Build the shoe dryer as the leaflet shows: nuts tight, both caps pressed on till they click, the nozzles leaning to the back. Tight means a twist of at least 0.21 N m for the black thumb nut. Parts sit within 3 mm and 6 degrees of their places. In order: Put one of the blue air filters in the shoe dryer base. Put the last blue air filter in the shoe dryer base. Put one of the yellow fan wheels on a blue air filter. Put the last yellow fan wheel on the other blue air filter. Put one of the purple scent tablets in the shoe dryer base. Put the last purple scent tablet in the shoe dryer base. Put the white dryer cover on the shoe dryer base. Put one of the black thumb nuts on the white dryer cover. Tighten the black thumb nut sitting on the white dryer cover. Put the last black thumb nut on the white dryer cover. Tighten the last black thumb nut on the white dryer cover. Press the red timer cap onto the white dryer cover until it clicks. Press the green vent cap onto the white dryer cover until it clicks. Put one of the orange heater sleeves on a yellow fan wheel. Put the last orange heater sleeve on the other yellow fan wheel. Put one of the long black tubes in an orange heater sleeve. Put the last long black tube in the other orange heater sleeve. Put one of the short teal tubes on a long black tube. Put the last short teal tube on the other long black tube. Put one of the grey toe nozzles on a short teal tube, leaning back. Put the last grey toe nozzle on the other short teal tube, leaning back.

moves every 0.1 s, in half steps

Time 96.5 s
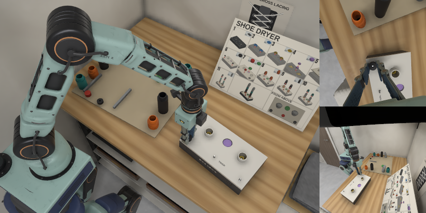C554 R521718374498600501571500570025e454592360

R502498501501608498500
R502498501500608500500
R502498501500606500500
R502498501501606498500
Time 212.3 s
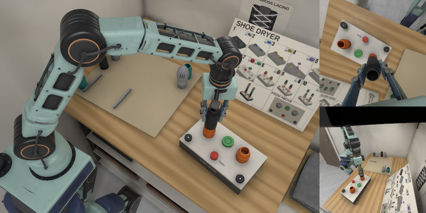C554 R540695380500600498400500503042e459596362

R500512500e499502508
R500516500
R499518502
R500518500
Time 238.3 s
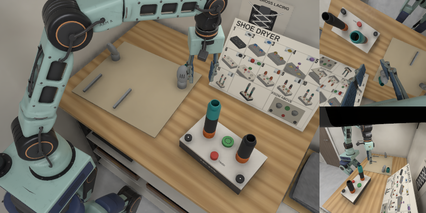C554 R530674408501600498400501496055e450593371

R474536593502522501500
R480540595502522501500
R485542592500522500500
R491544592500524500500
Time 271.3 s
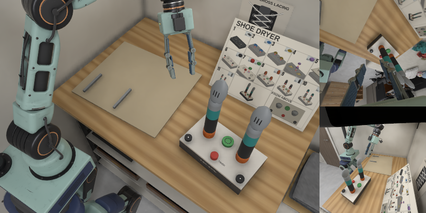C554 R515664404512586451598499522052e434592388

R442498529
R456498519499502502540
R473498512499502502540
R485500507501500503540
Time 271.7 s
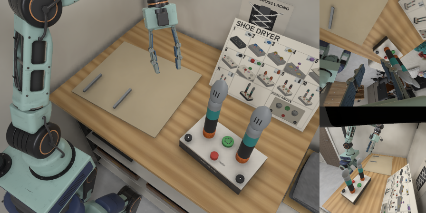C554 R503664409512586451598499521059e430590387

R495500502502500501540
R498500499500500500540
R500500500500500500540
R500500500500500500532
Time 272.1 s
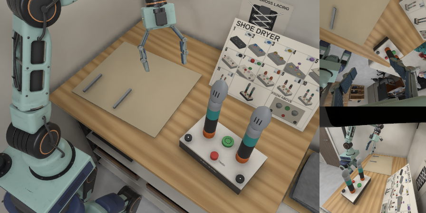C554 R502664410511587451598499522113e429590387

R500500500
hold
hold
hold
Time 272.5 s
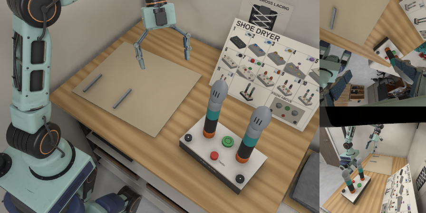C554 R502664410511587451598499522138e429590387

hold
hold
hold
hold
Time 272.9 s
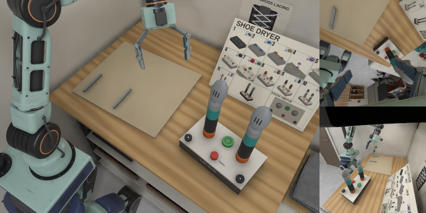C554 R502664410511587451598499522138e429590387

hold
hold
hold
hold
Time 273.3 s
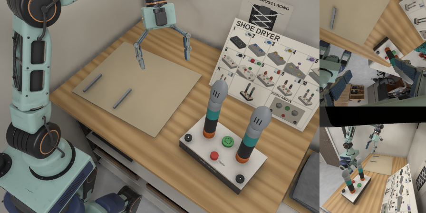C554 R502664410511587451598499522138e429590387

done
